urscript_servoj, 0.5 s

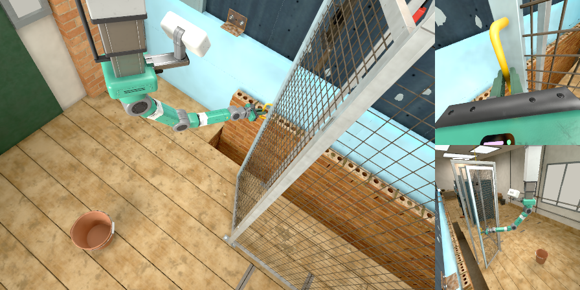R joints -10 32 12 56 -24 -9 18, 776 15 1058, 98 -6 -20, -6 -100 0, 12. Torso joints 366. Base. Camera -54 -783 2349, 30 43 -85, 92 -36 14
servoj([-0.1671, 0.5500, 0.2142, 0.9849, -0.4142, -0.1605, 0.3112])
rq_move(227)
set_torso([0.366])
set_base([0.000, 0.000, 0.0000])

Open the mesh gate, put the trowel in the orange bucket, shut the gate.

servoj([-0.1840, 0.5604, 0.2292, 0.9719, -0.4313, -0.1527, 0.3157])
rq_move(255)
set_base([-0.097, -0.062, 0.1338])
